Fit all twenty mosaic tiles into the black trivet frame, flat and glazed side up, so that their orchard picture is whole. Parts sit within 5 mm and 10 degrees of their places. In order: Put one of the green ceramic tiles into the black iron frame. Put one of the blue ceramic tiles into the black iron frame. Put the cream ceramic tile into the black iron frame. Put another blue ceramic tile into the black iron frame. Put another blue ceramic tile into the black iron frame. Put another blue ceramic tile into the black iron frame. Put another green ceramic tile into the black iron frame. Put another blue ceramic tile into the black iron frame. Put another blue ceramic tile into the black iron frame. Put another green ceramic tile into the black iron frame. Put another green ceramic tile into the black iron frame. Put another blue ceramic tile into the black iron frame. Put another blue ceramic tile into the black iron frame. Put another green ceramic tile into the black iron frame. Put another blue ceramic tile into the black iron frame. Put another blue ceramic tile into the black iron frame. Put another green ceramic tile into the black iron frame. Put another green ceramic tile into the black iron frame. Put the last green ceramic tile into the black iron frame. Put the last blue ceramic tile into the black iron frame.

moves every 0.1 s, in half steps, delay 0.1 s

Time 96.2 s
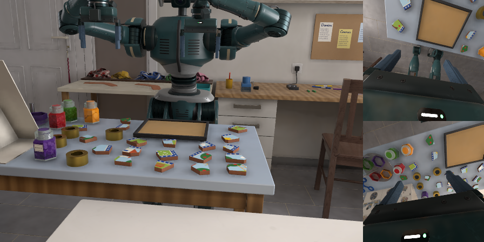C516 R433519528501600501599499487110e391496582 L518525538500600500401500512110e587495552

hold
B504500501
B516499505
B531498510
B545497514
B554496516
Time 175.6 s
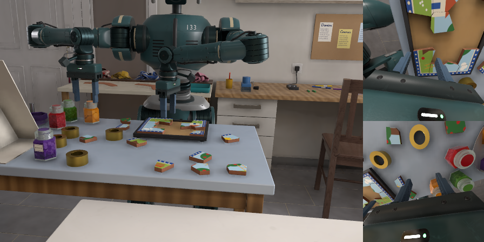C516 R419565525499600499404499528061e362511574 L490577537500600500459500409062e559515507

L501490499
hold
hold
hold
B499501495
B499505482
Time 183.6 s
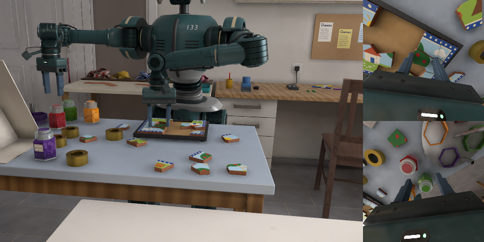C516 R385562540499600500415499552061e370511613 L483582514500600500400500491049e554517493

hold
L500500500500500500516
hold
hold
hold
L503494497
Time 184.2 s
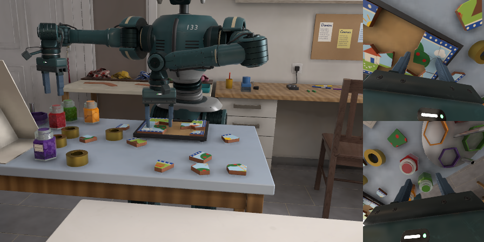C516 R385562540499600500415499552061e370511613 L483582514500600500400500491065e554517493

L506480492
L522470468
L547468433
L565474406
L573486394
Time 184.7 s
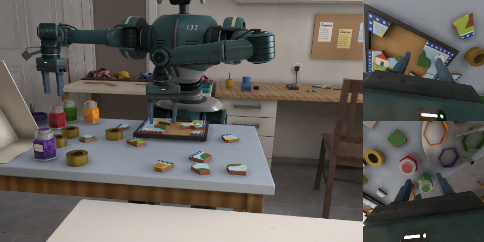C516 R385562540499600500415499552061e370511613 L488577506499600500400499491065e562514493

L576498391499498499500
L580506393
L581508391
L580508393500500500500
L577508395e530498510
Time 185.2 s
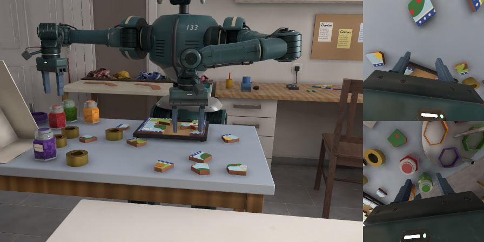C516 R385562540499600500415499552061e370511613 L509576477500600500400500491065e581513496

L577508395
L576508397
L573510400499498499500
L563512409
L552512425
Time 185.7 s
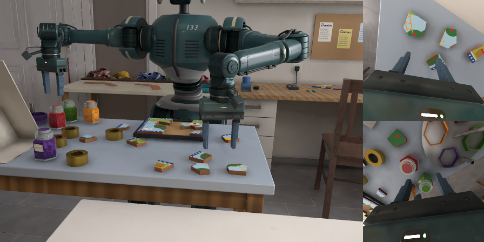C516 R385562540499600500415499552061e370511613 L530578449500600500401500490065e586514498

L536510448
L518504472
L506502489
hold
hold
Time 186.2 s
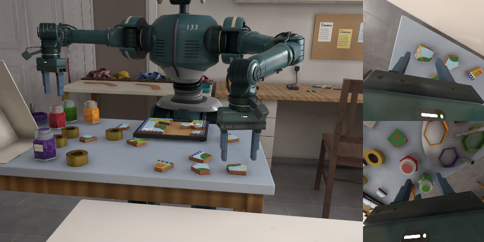C516 R385562540499600500415499552061e370511613 L539580437500600500401500490065e582515497

hold
L499506501
L499514504
L499522504
L500524503
L500520503
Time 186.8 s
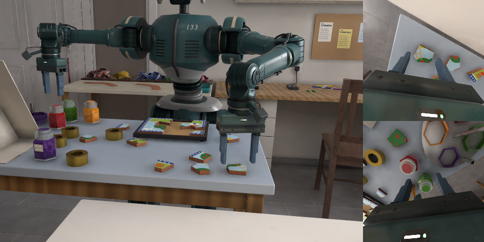C516 R385562540499600500415499552061e370511613 L538583437500600500401500490065e582517497

L500514503
L500508500
hold
hold
hold
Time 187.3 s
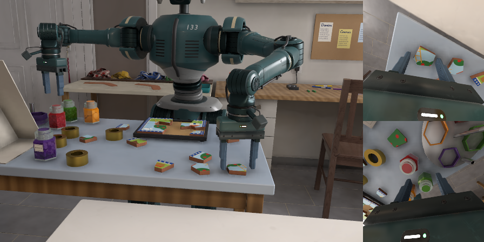C516 R385562540499600500415499552061e370511613 L538586438500600500401500490065e582518497

L499500501500500500482
hold
hold
hold
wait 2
L501492501500498500495
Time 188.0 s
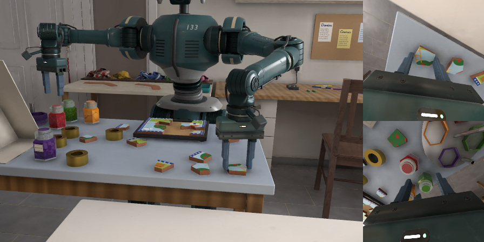C516 R385562540499600500415499552061e370511613 L538586438500600500401500490050e582518497

L499480504500496500500
L488462520500482500500
L471448545500456500500
L456446567500434500500
L446458582501420501500e520474506
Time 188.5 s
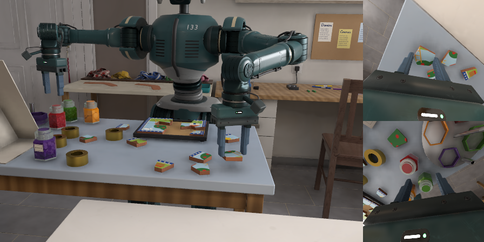C516 R385562540499600500415499552061e370511613 L534578445500600499405500467050e585515498

L443472594501412501500e510478504
L442484598501408501500
L440492599501406501500
L439494598501404501500
L437498596503406500500
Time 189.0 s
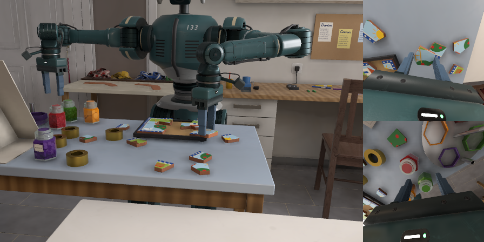C516 R385562540499600500415499552061e370511613 L519572470500600499460499408050e588510499

L439502598501406499500
L439504598500404500500e461496485
L439504598501404501500e452496485
Re500500500 L437504599501406501500
L437508599500406500500
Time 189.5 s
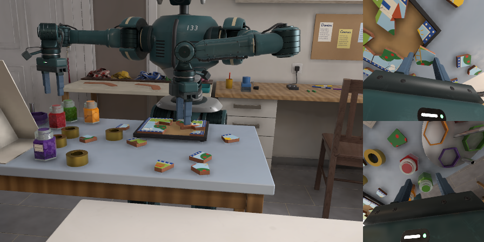C516 R385562540499600500415499552061e370511613 L502573497500600500546500411050e578510495

L440510596500406500500
L446516591501408501500
L449516580501418501500
L458518566500434500500
L472518543500456500500
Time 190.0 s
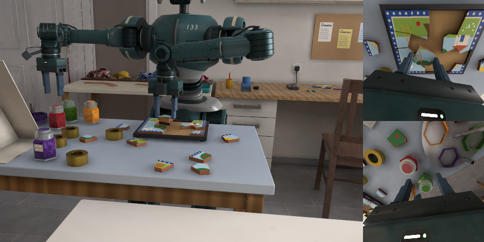C516 R385562540499600500415499552061e370511613 L487576521500600500596500471050e558512492

L487514521501478501500
L496508507
hold
L500502500
hold
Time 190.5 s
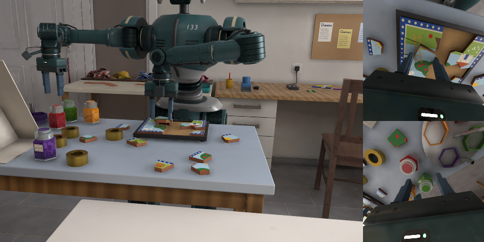C516 R385562540499600500415499552061e370511613 L484578525500600500599500485050e552515493

hold
L501502499
L501506499
L501510499
L500514500
L500514500
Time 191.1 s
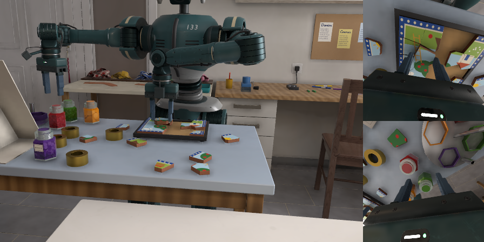C516 R385562540499600500415499552061e370511613 L484580525500600500599500485050e552515493

L500510500
L500506500
hold
L499500501
hold
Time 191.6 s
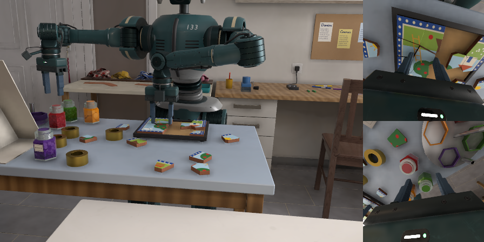C516 R385562540499600500415499552061e370511613 L484582525500600500599500485050e552517493

hold
hold
L500500500500500500514
L500500500500500500506
hold
hold
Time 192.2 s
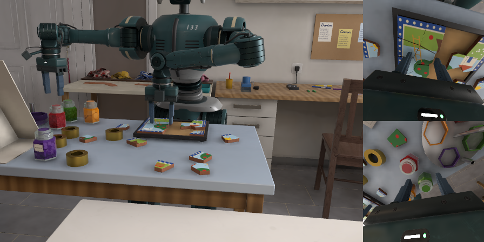C516 R385562540499600500415499552061e370511613 L484582525500600500599500485056e552517493

L497492500
L494478500
L469470502
L431472506500502500500
L401486509499506499500
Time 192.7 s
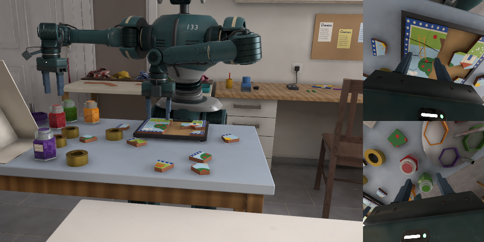C516 R385562540499600500415499552061e370511613 L479578526500600500599500485056e549515493

L387506509500506500500
L394518508500504500500
L412520507500504500500
L439516506
L466510502
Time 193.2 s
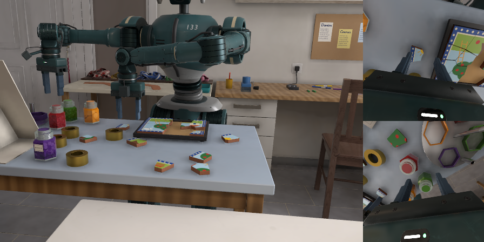C516 R385562540499600500415499552061e370511613 L453580528501600500598499481056e524517500

L486506500
L494502500
hold
hold
hold
L500506500500500500494
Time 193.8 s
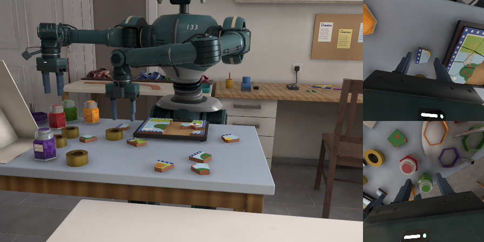C516 R385562540499600500415499552061e370511613 L450581528501600500598499481056e520518502

L500514500
L500520500
L500524500
L500520503
L500512503
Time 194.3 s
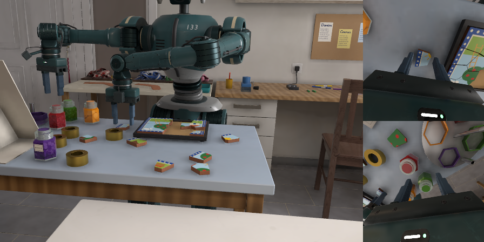C516 R385562540499600500415499552061e370511613 L450585528501600500598499481050e520520502

L500506500
hold
hold
hold
L500500500499500501482
hold
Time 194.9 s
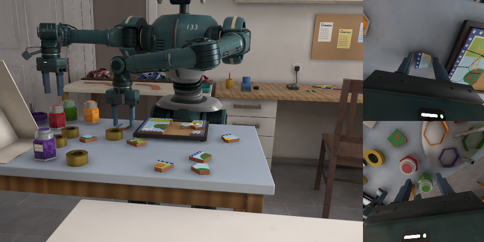C516 R385562540499600500415499552061e370511613 L450586529501600500598499481050e520521502

hold
hold
L500500500501500499494
hold
L503492500500502500500
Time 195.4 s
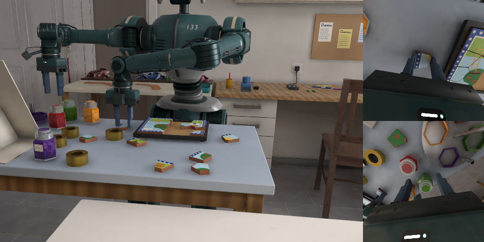C516 R385562540499600500415499552061e370511613 L450586528501600500598499481035e520521502

L506478500500506500500
L518464496500522500500
L537454489500548500500
L555456486500572500500
L567468483500586500500
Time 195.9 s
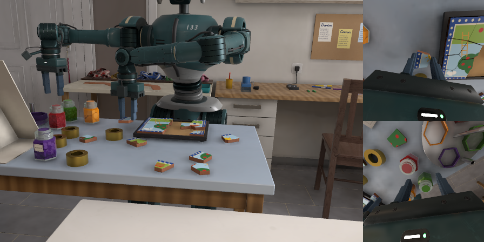C516 R385562540499600500415499552061e370511613 L456578527500600500590500456035e524517500

L571482482501592499500
L573490480501596499500
L573494480500598500500
L571500479500598500500
L571504479499598499500
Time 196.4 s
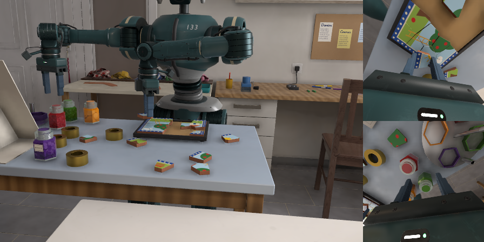C516 R385562540499600500415499552061e370511613 L476574522499600500524500403035e543512494

L573506480499596499500
L573506480501596499500
L574508479501598499500
L574508479500598500500e576490510
L573508480500598500500
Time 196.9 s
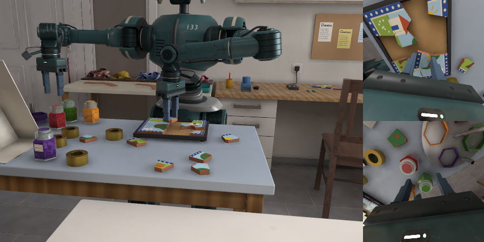C516 R385562540499600500415499552061e370511613 L495576516500600500438500421035e564512493

L571508482499596499500
L573508480499594499500
L565506481501586499500
L551504484501570499500
L536504488499550499500
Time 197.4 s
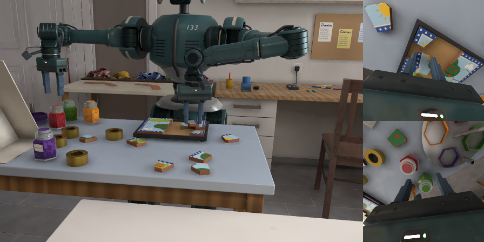C516 R385562540499600500415499552061e370511613 L514578510499600500400499493035e585511498

L519502493499526499500
L509500497500512500500
hold
L500500500
hold
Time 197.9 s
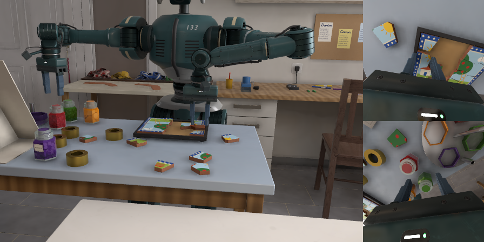C516 R385562540499600500415499552061e370511613 L518578509500600500401500512035e591511500

hold
L500504500
L500508500
L500512500
L500516500
L500516500
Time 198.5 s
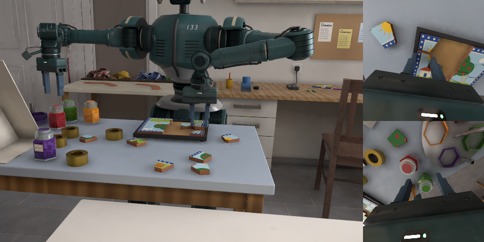C516 R385562540499600500415499552061e370511613 L518580509500600500401500512035e590511500

L501514499
L503510500
L501508501
L500504500
hold
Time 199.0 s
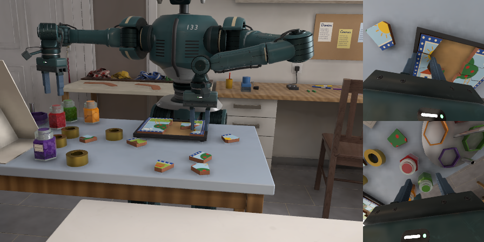C516 R385562540499600500415499552061e370511613 L518583509500600500401500512035e590513500

hold
L500500500500500500520
hold
hold
hold
hold
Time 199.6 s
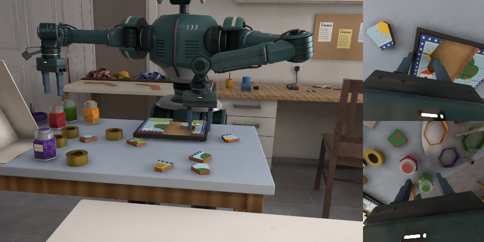C516 R385562540499600500415499552061e370511613 L518583509500600500401500512055e590513500

hold
L500494497
L499482496500502500500
Re500500500 L498472474500508500500e501478501
L500466442500516500500
L500472414500522500500
